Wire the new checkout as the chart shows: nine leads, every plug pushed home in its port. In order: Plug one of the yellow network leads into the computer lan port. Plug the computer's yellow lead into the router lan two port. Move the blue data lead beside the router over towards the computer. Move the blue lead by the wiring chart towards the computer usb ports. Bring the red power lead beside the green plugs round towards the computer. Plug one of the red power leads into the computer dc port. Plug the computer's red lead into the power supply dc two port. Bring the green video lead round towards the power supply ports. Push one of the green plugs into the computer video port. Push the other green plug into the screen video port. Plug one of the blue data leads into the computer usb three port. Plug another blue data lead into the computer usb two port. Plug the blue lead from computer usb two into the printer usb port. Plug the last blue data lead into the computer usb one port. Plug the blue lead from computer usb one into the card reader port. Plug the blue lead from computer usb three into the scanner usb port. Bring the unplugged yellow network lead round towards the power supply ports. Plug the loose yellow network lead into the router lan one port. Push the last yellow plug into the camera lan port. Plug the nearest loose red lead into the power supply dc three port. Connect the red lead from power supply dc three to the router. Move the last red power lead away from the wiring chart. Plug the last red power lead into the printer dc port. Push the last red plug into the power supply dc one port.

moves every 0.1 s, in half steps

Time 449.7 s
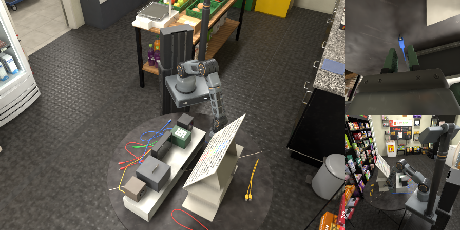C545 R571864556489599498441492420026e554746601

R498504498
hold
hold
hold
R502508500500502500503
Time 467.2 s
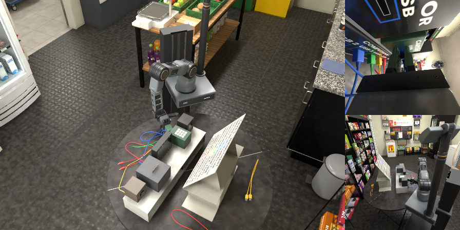C545 R500841557545500411500400500012e480757605

R511500492
R511502492
hold
hold
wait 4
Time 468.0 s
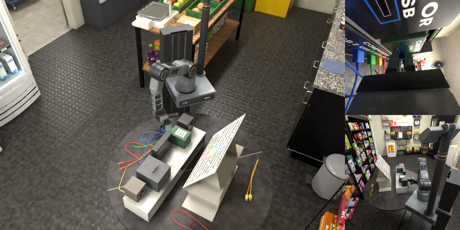C545 R500841557545499411500400501012e480757605

R509500493
R507500495
R503500496
R503500496
R500500498
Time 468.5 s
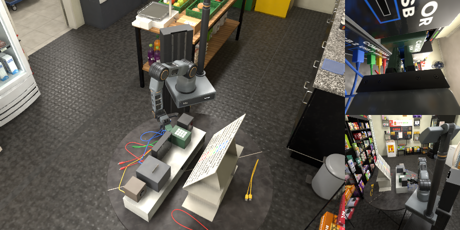C545 R500841557546500411500400501012e480757605

hold
R498500500
hold
hold
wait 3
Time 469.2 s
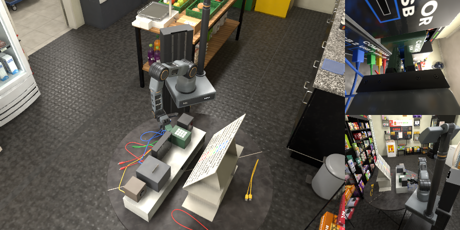C545 R500841557546500411500400501012e480757605

R500500500500502500514
R500500498500502500510
hold
hold
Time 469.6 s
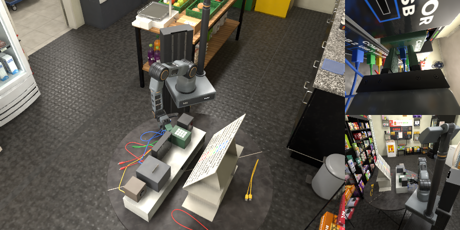C545 R499841556546500411500400501026e480757605

R502500500
hold
hold
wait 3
R500500514
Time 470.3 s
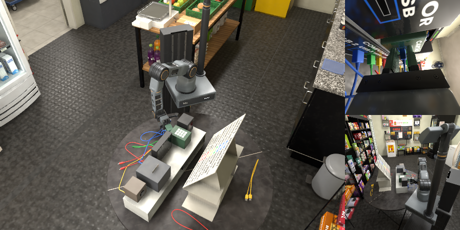C545 R500841556546500411500400501022e480757605

R499498528502498500500
R496490538507496497500
R491484543513492494504
R483480540520488491500
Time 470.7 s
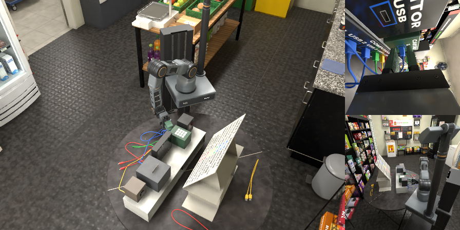C545 R499840564549503413498400495022e477753610

R480476533526484490500
R483478532530482491500
R487484530530480493500
R492496527529478497500
